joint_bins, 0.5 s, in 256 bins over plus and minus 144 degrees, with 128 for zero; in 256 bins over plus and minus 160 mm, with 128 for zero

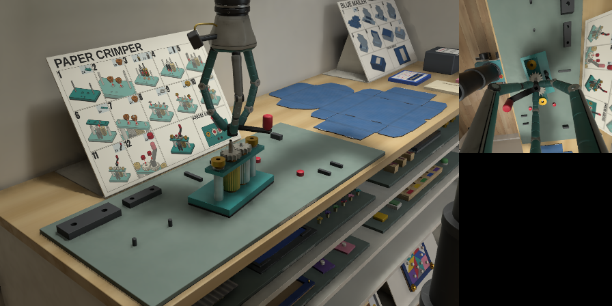R joints 67 18 -84 116 68 -98 130, 441 65 161, 1 0 -100, 82 -58 1, 14, tips 0 -12 198, 12 7 199, -12 8 199. Torso joints 502. Base. Camera -152 692 485, 63 -66 -40, -73 -69 -1

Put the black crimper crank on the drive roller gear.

127 128 127 127 127 129 127 0 128 128 128 127 128 127 128 129 128 128 128 128 128
